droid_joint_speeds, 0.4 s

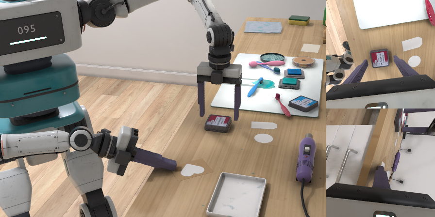R joints 47 2 -81 79 -155 23 -67, 465 270 14, 37 84 -40, 16 36 92, 0. L joints 16 103 -36 108 97 -68 -34, 327 511 45, 0 0 -100, 71 71 0, 98. Torso joints 280. Camera 1435 -189 742, -81 37 -46, 44 90 -5

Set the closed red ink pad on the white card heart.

[0.00, 0.00, 0.00, 0.00, 0.00, 0.00, 0.00, 1.00, -0.08, -0.14, -0.05, -0.04, -0.16, 0.10, 0.05, 0.23, 0.000]
